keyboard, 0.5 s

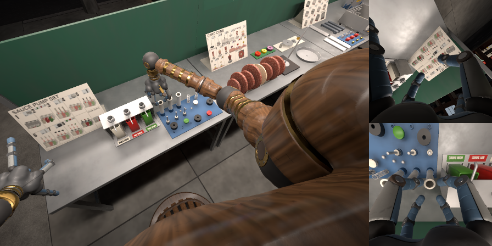R -161 788 657, 0 100 0, -97 0 25, 54, tips 0 -37 179, 37 0 179, 0 37 178, -36 0 179. L -640 692 191, -38 66 65, -86 0 -50, 57, tips 0 39 179, 146 0 158, 0 -38 179, -145 0 158. Base. Camera 1772, 0 86 52, 100 0 0

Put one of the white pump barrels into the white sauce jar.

R> d3 f38 s1 x9 thumb 0 5 0 index -5 0 0 middle 0 -4 0 ring 5 0 0
